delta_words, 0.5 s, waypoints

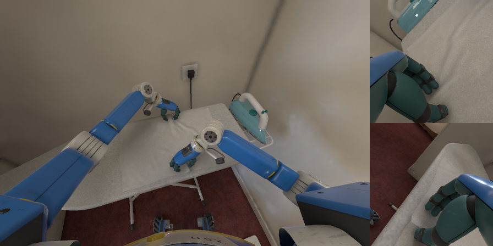R -3 598 246, 0 100 0, -97 0 -26, 35, tips 15 21 124, 21 71 126, 4 70 125. L -75 598 518, 0 100 0, -97 0 -26, 31, tips 15 -22 124, 21 -67 125, 4 -68 125. Base. Head -3 51. Camera 1492, 0 78 63, 100 0 0

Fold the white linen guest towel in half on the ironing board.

R down 3 away 1 tipaway 0 close 15t500508500i500495500m500491500 L left 1 down 3 tipaway 0 close 16t500492500i500509500m500509500 B500500500
